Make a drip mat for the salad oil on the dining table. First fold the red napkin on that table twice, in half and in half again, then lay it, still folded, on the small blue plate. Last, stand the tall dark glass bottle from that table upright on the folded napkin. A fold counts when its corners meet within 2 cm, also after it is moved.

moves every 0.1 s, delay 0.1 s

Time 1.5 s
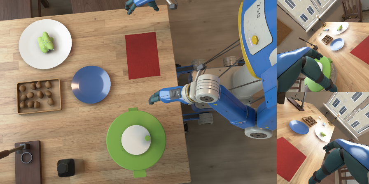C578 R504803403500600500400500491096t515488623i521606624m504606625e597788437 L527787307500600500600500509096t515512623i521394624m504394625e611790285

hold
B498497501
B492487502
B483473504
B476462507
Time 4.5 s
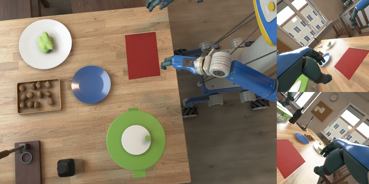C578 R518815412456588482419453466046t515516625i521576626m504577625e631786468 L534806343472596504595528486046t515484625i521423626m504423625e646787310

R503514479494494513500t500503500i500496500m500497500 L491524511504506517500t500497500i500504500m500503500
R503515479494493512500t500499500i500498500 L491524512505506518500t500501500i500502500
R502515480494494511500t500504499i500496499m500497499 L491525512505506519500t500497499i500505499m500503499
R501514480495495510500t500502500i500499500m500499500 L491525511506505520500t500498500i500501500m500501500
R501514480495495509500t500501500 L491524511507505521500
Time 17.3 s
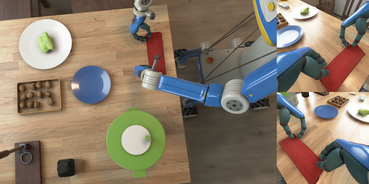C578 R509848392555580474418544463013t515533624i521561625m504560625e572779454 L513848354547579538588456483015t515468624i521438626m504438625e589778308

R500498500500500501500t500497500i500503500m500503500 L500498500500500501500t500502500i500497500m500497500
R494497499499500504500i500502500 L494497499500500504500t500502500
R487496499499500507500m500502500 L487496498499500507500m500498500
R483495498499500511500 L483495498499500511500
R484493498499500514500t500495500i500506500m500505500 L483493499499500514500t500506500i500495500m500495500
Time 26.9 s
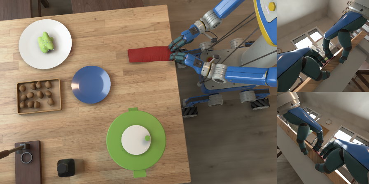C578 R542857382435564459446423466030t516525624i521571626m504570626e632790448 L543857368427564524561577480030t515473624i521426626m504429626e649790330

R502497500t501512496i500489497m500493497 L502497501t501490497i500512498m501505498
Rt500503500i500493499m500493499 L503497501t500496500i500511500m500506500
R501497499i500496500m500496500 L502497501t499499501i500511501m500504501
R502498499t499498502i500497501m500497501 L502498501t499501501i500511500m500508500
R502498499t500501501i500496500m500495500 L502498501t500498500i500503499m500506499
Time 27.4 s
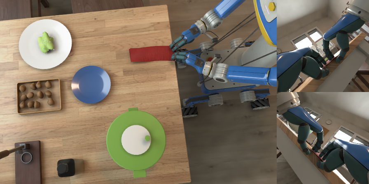C578 R543856381435564459446423466015t515533624i521563625m504563625e634789448 L544856368427564524561577480017t516467624i521434626m504435626e650789330

R502497499t500504500i500494500m500495500 L503498501t500496500m500506500
R501497500t500505500i500493500m500494500 L503499501m500505500
R501497500t500505500i500493500m500494500 L503498501t500497501m500506500
R501498500t500504500i500492499m500493499 L502498501t500496500m500503499
R502498500t500506500i500491499m500492499 L502498500t500495500
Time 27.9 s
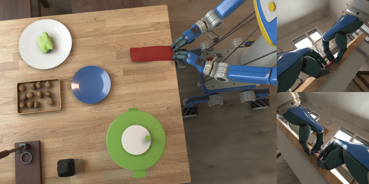C578 R544854381435564459446423466008t515535625i522558627m504558627e635789449 L545855369427564524561577480010t515464625i521437625m504441627e652789330

R501498500t500506498i499493498m501496498 L501498500t500494499
R500496500500500499500t502518494i498486495m501492496 L500495500t500494500
R498488500501500494500t503529488i497479491m501488494 L497486500501500495500t500494500
R495478500501501489500t504532486i498476490m501486494 L494476500501500489500
R491469500502501483500 L490467499502500483500t500494499i500502500m501503499
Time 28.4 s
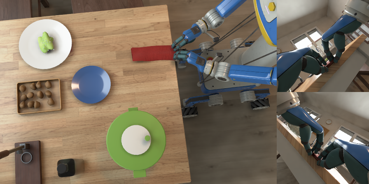C578 R543852381437566459444425465001t516538625i522554626m504554626e637789450 L545852369429566524563575480003t515458625i521437625m504442626e654788329

R488463499502500479500 L487463499502500480500t501484494i499511497m501508497
R485466499502500479500i498478489 L485466498502500479500t503473488i499517494m501512495
R481472499502500479500 L482472498502500479500t503473486i499518493m500511495
R477477498503500479500 L477478497502500479500t503476488m500509496
R473478497503500478500i498478490 L473479497502500478500
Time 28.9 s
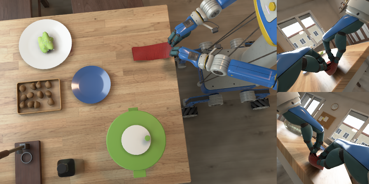C578 R538837380462585462422449463000t516539625i521553626m506552626e640787453 L540837368455585527585550483000t515449623i521442624m504448624e655787320

R470482496502500477500e451509499 L470482497502500477500
R470485497502500478500e440507508 L470485497502500479500t504477488m501507497
R480491500502500486500e457503508 L480490498501500486500
R493496501e483501503 Li499517493
hold
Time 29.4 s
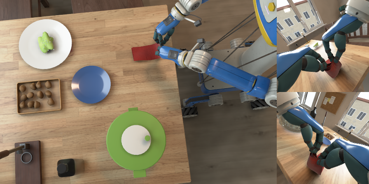C578 R526829378493594466410480461000t516539625i521553626m506552626e617791452 L527830367485594531597520484000t515448623i521441625m504450624e633790314

L504498501
hold
Li497517493
Lt502488492i497513495m501504498
R499501500 L499500500t501496496i499507498m500501500
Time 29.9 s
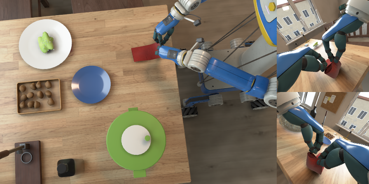C578 R525829379495594467410481461000t516539625i521553626m506552626e617791453 L527829367487594531597518484000t515447622i522441625m504451623e632790314

L500500500t500504499i500502500m500499501
Lt499505500i500500501m499497501
hold
Lt499503501
hold
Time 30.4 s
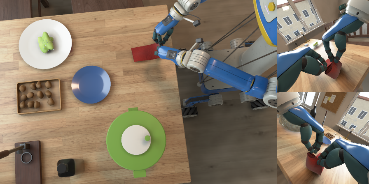C578 R525830378495594467410481461000t516539625i521553626m506552626e617791453 L527830367487594531597518484000t516452622i521441626m504451623e632790314

Lt499504501m500498501
Lt499512502i500495500m500491502
Lt499521502i500489500m499485502
Lt499522501i500488500m501485500
Lm501488500
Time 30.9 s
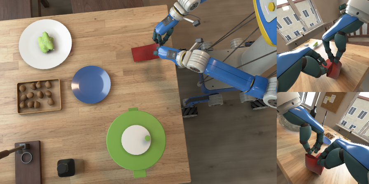C578 R525830378495594467410481461000t516539625i521553626m506552626e617791453 L526830367487594531597518484010t515464624i521436626m503441626e632790314

Lt500507500
hold
hold
L501501500t501500500
L502507501
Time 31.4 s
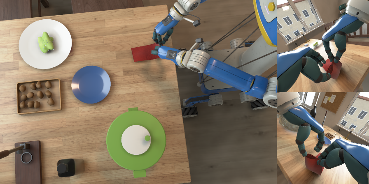C578 R525830378495594467410481461000t516539625i521553626m506552626e617791453 L526830367487594531597518484035t514478624i521428626m504429626e632790314

L503511502
L503512502
L502510501
hold
hold
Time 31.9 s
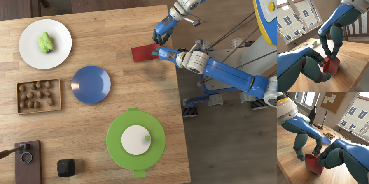C578 R525830378495594467410481461000t516539625i521553626m506552626e617791453 L527835367487594531597518484035t515478624i521428626m504429626e633790315

hold
Lt500495500i500507499m500506499
L501499500
Li500506500m500505500
Lt500497500i500504500m500504500
Lt500497500i500504500m500504500
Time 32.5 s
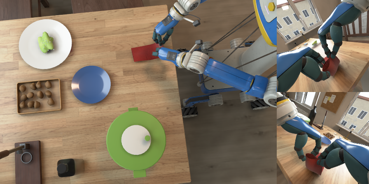C578 R525830378495594467410481461000t516539625i521553626m506552626e617791453 L527836367487594531597518484024t515474624i521435625m504435625e633790315

Lt500496500i500505500m500505500
Lt500496500i500505500m500505500
Lt500496500i500505500m500505500
Lt500496500i500505500m500505500
Lt500496500i500505500m500505500
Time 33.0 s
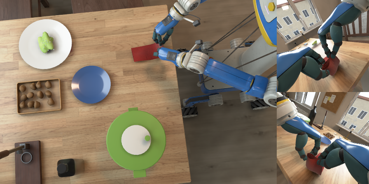C578 R525830378495594467410481461000t516539625i521553626m506552626e617791453 L527836367487594531597518484011t515469624i521442625m504442625e633790315

Lt500496500i500506500m500505500
Lt500495500i500506500m500505500
Lt500495500i500507499m500505500
Lt500493500i499508498m500505500
Lt501493498m500502499
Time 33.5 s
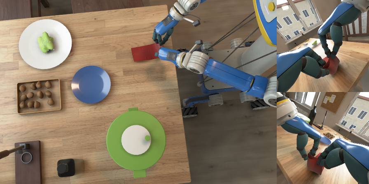C578 R525830378495594467410482461000t516539625i521553626m506552626e617791453 L527836367487594531597518484004t515467625i522447627m504449626e633790315

Lt502480493i498515494m500506496
Lt503470487i497522490m501510494
Lt504467485i496524488m501512494
L501498500t504467486i496523489
L501497500
L501496500
L500494500
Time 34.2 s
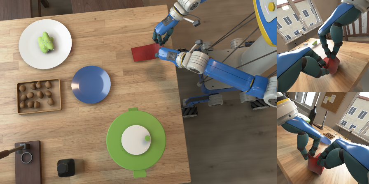C578 R525830378495594467410482461000t516539625i521553626m506552626e617791453 L527835367487594531597518484000t515465625i522449626m502450626e633790315

L500492500
L499489499
L499489499
L500492500
hold
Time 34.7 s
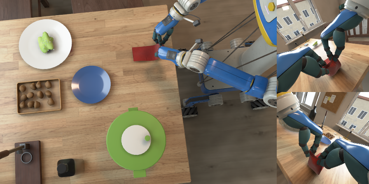C578 R525830378495594466410481461000t516539625i521553626m506552626e617791453 L526832367487594531597518484000t515465625i522449626m502450626e632790314

hold
hold
R478504500501500489500t502527488i499480491m499490494e457497506 L478502498501500489500t504470487i497520490m503510495
R455509499503500479500t501522491i499483493m499492495e420491503 L456505497502500479500t503475491i497517493m503508496
R443512499503500475500t501518493i500486494m500493496e407482500 L445508497503500476500t502479493i498515494m503507497
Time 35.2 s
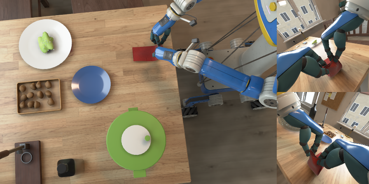C578 R521830378504594467408490461000t516539625i520553626m504553626e611791453 L522832366496595532598509485000t515465625i522449626m502450626e627790314

R447517500503500476500t501516494i500487495m501494496e419477492 L450513498503500477500t502481494i497513495m502506497e423481503
R458521501503500479500t500514496i499489496m500494497e434475482 L460517499502500479500t501482494i495510496e430475502
R467523499502500481500t499512496i498490496e439471477 L469521499502500481500t502484495i495508496m501506497e432469505
R473524499502500484500t499511497i499491497m500495498e445468473 L474523498502499484500t502485496i498509497m501505498e440468514
R476524501502501487500 L478524497501499487500t502486496
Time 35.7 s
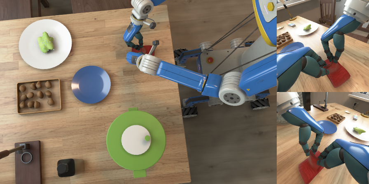C578 R500840377538588472412526461000t516538625i521553626m504553626e571779447 L502840366530588536595474484001t514466625i522449626m503450626e588779315

R485518501502501492500t500509497i499493498m501497498 L486518499500500491500t501488496i499508497m501502498
Rt499502498i499501499m500503498 Lt500495498i499499499m501495499
Rt499496499i500508500m500508499 Lt500501499i499493499m501489500
Rt499495499i500510499m500509499 L504498499t500503499i499489500m500488500
R503498501500500500500t499494500 Li499492499m500491500
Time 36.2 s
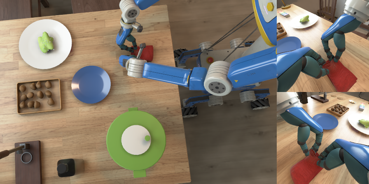C578 R493847377549583474416538462006t516536624i521555627m504558625e558770437 L495847365542583538591462484008t515466625i521443626m504443625e573770322

Rt500497500m500503500 Li500496499m500496500
Li500500499m500499500
R500499500t500498500i500503500m500502500 Lt500503500i500498500m500498500
R496497500500500503500t500497500 L496497499500500503500
R489494499499500506500 L489494499500500506500
